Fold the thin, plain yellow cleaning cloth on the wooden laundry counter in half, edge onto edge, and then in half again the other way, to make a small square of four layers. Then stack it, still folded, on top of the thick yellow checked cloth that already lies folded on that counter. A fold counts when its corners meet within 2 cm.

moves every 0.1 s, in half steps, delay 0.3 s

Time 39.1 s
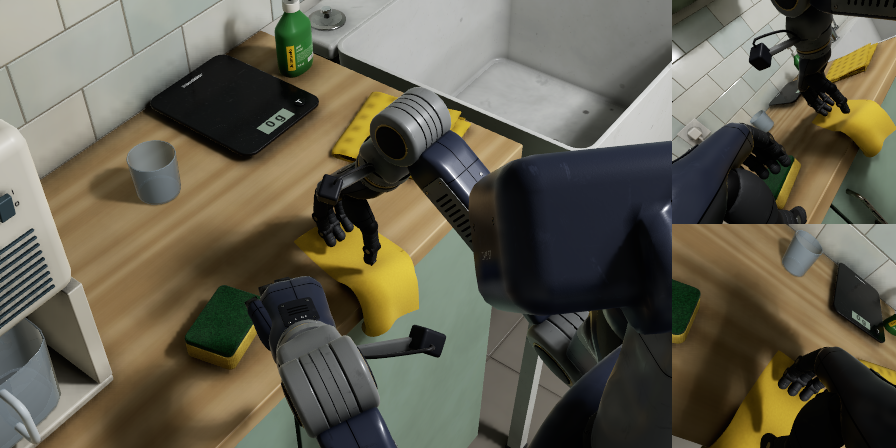C545 R496722459508599485433517572050t515514624i521580626m504579625r488580621l473582609e560713412 L484705408491594533526534410045t515483624i521423625m504423625r488423621l472420609e524715317

R502508496
R502506496
Rm499501501
Ri501500500
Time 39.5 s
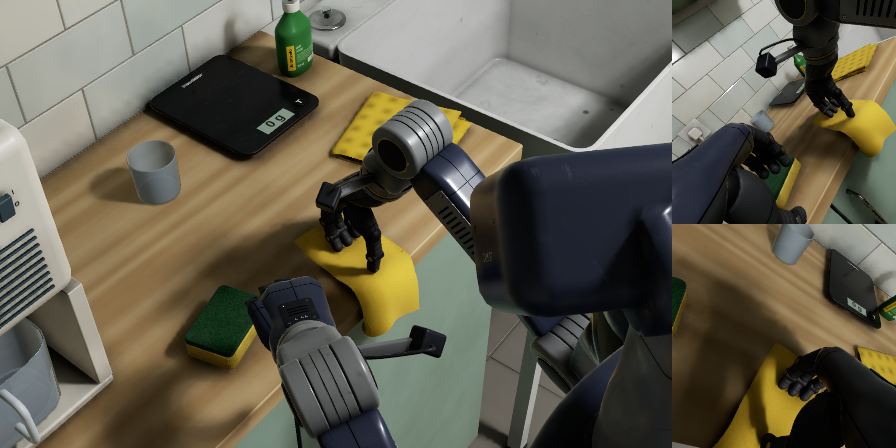C545 R497725459507599485438516577050t515514624i521579625m504579625r488580621l473582609e560715410 L484704408491594533526534410045t515483624i521423625m504423625r488423621l472420609e524715317

R498504498498496498500
R492504501498494498500
R481504508498488500500
R471504511498482500500i500502500
R466504512498480500500i500503500m500504501
R466502514498478498500i500504500m500505501
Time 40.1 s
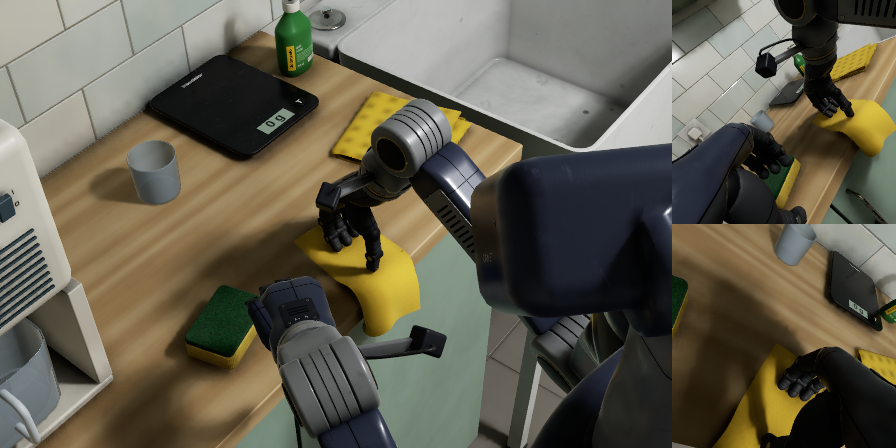C545 R497725460508599485436516575048t515514624i521578625m504577625r488580621l473582609e560715410 L484705408490594533526534410045t515483624i521423625m504423625r488423621l472420609e524715317

R473502511500482500500m500506501
R481504508500486500500m500506502
R490504503i501503501
Rm500506502
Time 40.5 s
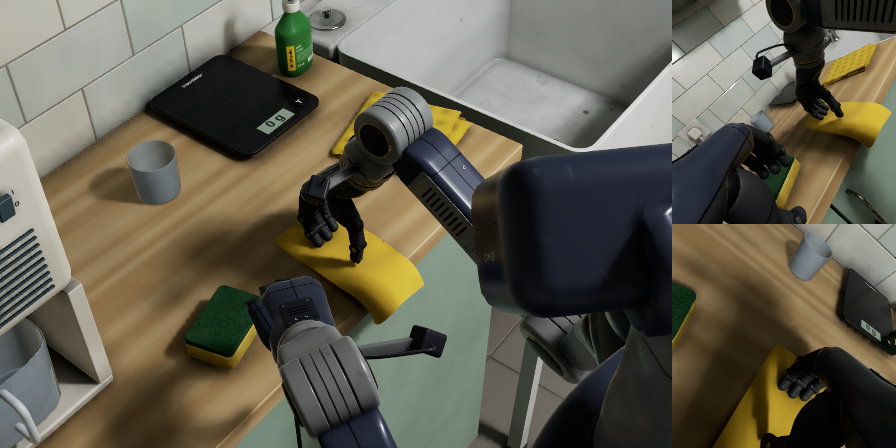C545 R490725463511598486426517565048t515514624i521578625m504577625r488580621l473582609e557711415 L484704408490594533526534410045t515483624i521423625m504423625r488423621l472420609e524715317

R498504496
Rm500506501
Rm500506501
Rm500506501
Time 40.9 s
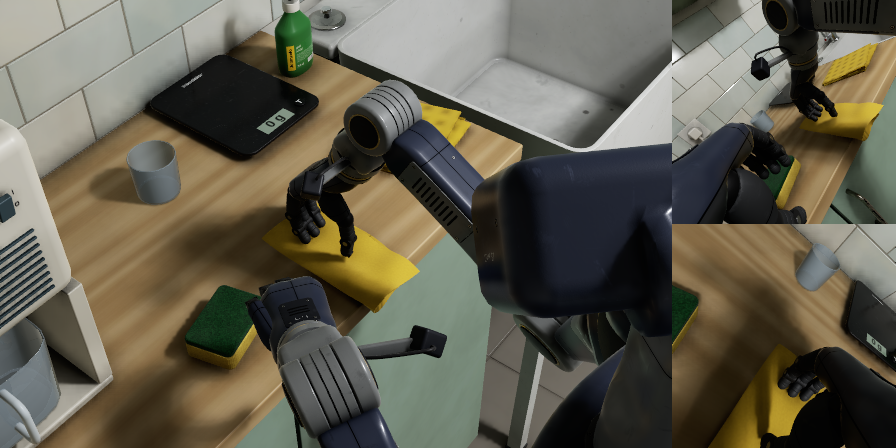C545 R488725465511599487422516561050t515514624i521580626m504578625r488580621l473582609e556709417 L484704408490594533526534410045t515483624i521423625m504423625r488423621l472420609e524715317

Ri500502500m500506501
hold
hold
hold
R509480491505498507500t500498500i500503499m500507501r500501500l500502500
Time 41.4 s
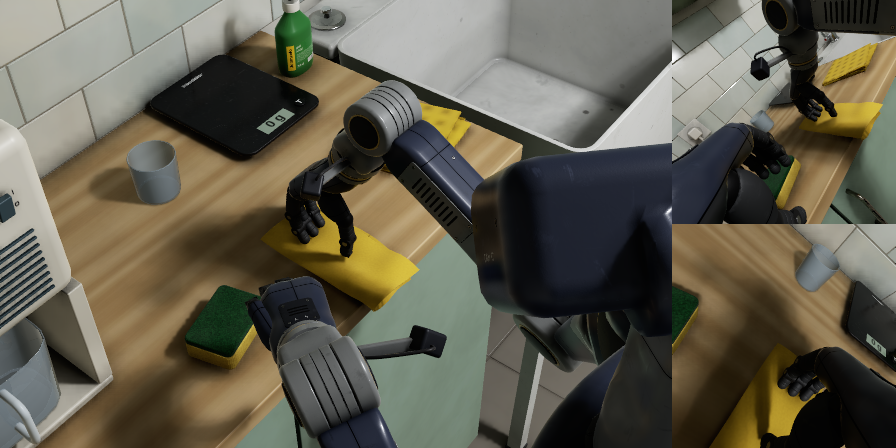C545 R488725465511599487422516561050t515514624i521580626m504579625r488580621l473582609e556709417 L484705408490594533526534410045t515483624i521423625m504423625r488423621l472420609e524715317

R520464480512498515500t500496500i500506499m500510501r500504500l500504500
R542470462520500520500i500503500m500503500
R564486447524500523500i500501500m500498499
R573492442523500525500m500496499
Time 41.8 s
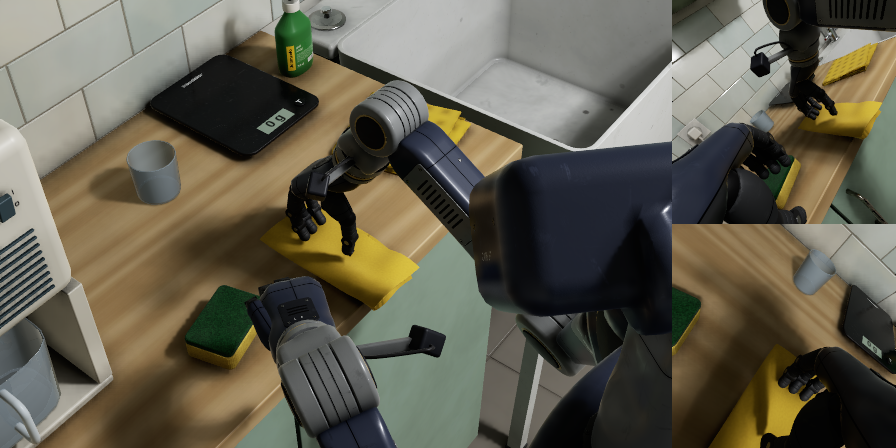C545 R489722464507599490422511561055t515514624i521582625m504585626r488581621l473583609e557710416 L484705408491594533526534410045t515483624i521423625m504423625r488423621l472420609e524715317

R569494443523500527500i500499500
R556502452521500526500
R540508464521500526500m500499500
R527514477521500526500
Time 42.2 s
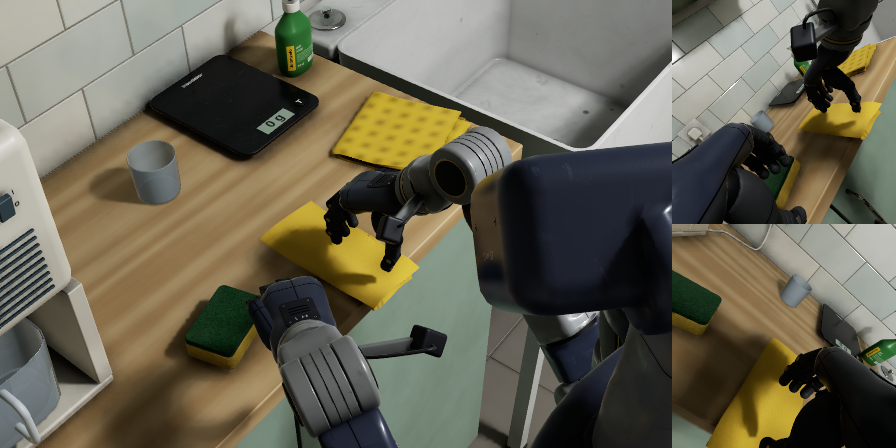C545 R502719454488599508422486561059t515511624i521584625m504584625r488584621l473586609e565722397 L484704408491594533526534410045t515483624i521423625m504423625r488423621l472420609e524715317

R518520484521500526500
R511524487523500527500
R509526491523500527500
R507526495521500526500
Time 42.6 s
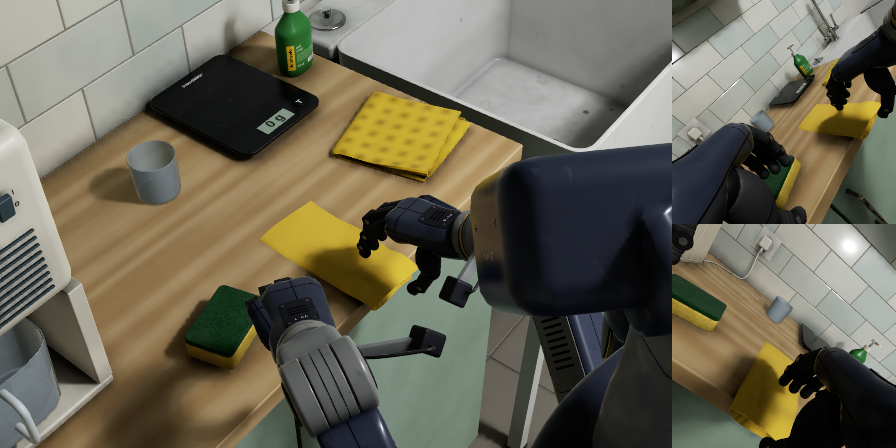C545 R509721448468592524428460557058t515511624i521584625m504584625r488584621l473586609e564729366 L484705408491594533526534410045t515483624i521423625m504423625r488423621l472420609e524715317

R502526496521500526500
R498526500523500527500e476486463
R493522505521500525500
R483514512518500520500
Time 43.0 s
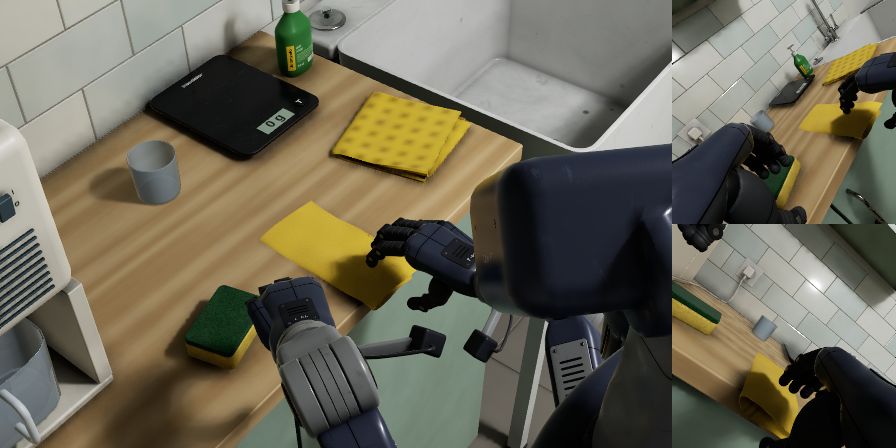C545 R510726447450578538439437548058t515511624i521584625m504583625r488584621l473586609e557726346 L484704408491594533526534410045t515483624i521423625m504423625r488423621l472420609e524715317

R476506517512500515500
R483496512507500509500
R494488501t500504500i500496500m500496500r500496500l500496500
R500488496t500505500i500495500m500495500r500495500l500495500
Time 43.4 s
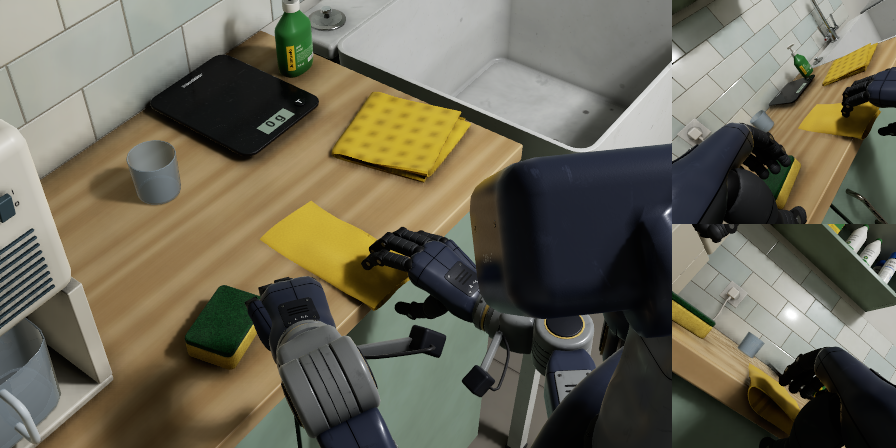C545 R507730450438562549451421538058t515511624i521584625m504583625r488584621l473586609e554724341 L484705408491594533526534410045t515483624i521423625m504423625r488423621l472420609e524715317

R503492494i500495500m500495500r500495500l500495500
R503494494t500504500i500495500m500495500r500495500l500495500
R502494496t500504500i500495500m500495500r500495500l500495500
R504494496t500504500i500495500m500495500r500495500l500495500
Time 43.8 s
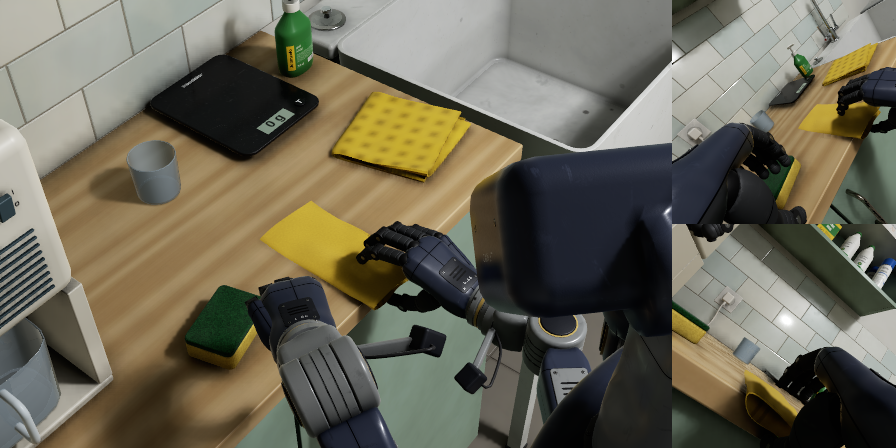C545 R505728451437559550453419536051t515514624i521580625m504580625r488580621l473581609e555724342 L484705408490594533526534410045t515483624i521423625m504423625r488423621l472420609e524715317

R505494494t500504500i500495500m500495500r500495500l500495500
R503492494t500504500i500495500m500495500r500495500l500495500
R503492494t500504500i500495500m500495500r500495500l500495500
R503494494t500504500i500495500m500495500r500496500l500495500
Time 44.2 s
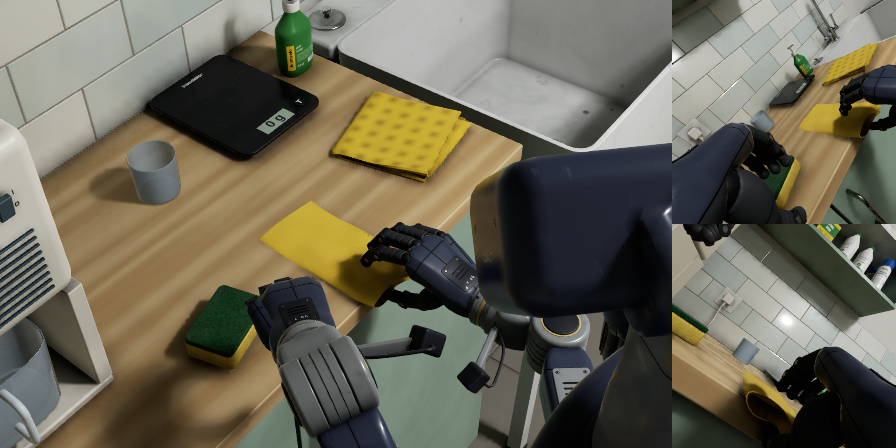C545 R506727451437559550453420536041t515518624i521574625m504574625r488575621l473576609e555724342 L484705408490594533526534410045t515483624i521423625m504423625r488423621l472420609e524715317

R502494496t500505500i500495500m500495500r500495500l500495500
R504492496t500505500i500495500m500495500r500496500l500495500
R505492494t500505500i500495500m500495500r500496500l500495500
R503494494t500505500i500495500m500495500r500496500l500495500
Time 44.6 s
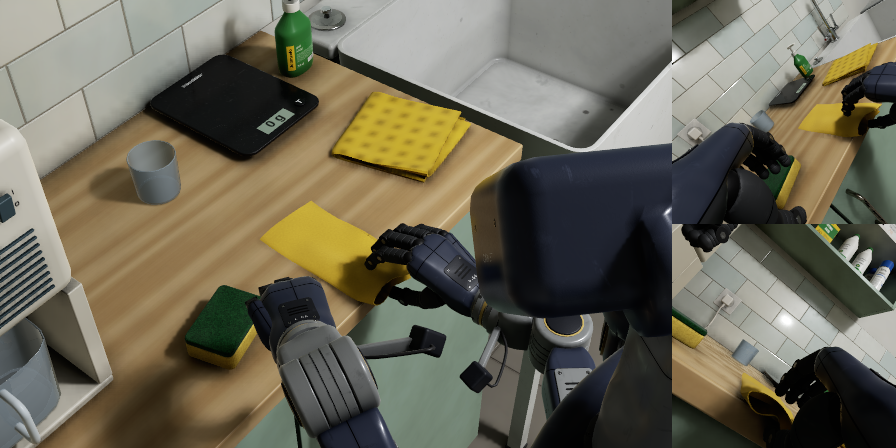C545 R507726450437559550453420537030t515523624i521568625m504568625r488569621l472570609e555724341 L484705408490594533526534410045t515483624i521423625m504423625r488423621l472420609e524715317

R502494496t500505500i500495500m500495500r500496500l500495500
R504494496t500505500i500495500m500495500r500496500l500495500
R505494494t500505500i500495500m500495500r500496500l500495500
Rt500505500i500495500m500495500r500496500l500495500
